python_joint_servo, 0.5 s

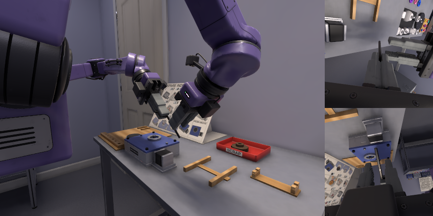R joints 167 7 -16 130 67 -72 61, 372 -196 158, 0 70 -71, -100 0 0, 24. L joints 103 25 84 117 -67 -46 -77, 364 -139 175, 0 -71 -71, 0 -71 71, 4. Torso joints 671. Base. Camera 86 -498 253, 61 78 -14, 79 -62 -2
right.servo_j([2.921, 0.116, -0.285, 2.274, 1.161, -1.264, 1.057])
right.gripper.move(0.024)
left.servo_j([1.805, 0.438, 1.474, 2.035, -1.172, -0.809, -1.350])
left.gripper.move(0.004)
torso.move(0.671)
base.move(0.000, 0.000, 0.000)

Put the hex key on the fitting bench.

right.servo_j([2.880, 0.103, -0.245, 2.293, 1.204, -1.204, 1.007])
left.servo_j([1.803, 0.439, 1.474, 2.034, -1.170, -0.809, -1.353])
left.gripper.move(0.000)
